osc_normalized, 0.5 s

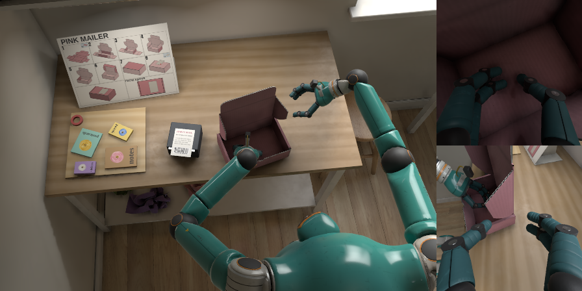R 640 -21 979, 8 76 -65, 99 -10 0, 60, tips 0 -39 145, 12 38 146, -12 37 146. L 549 164 823, 54 -10 -84, -21 -98 -2, 20, tips 0 22 145, 12 -20 147, -12 -11 144. Base. Camera -128 297 2286, 44 -2 -90, -9 -100 -3

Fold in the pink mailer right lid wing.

[-0.051, -0.109, 0.037, 0.000, 0.000, 0.000, 0.04, 0.000, 0.000, 0.000, 0.000, 0.000, 0.000, 0.000, 0.000, 0.000, 0.006, 0.012, 0.129, 0.000, 0.000, 0.000, 0.61, 0.000, 0.000, 0.000, 0.000, 0.000, 0.000, 0.000, -0.066, 0.017, 0.000, 0.000, 0.000]
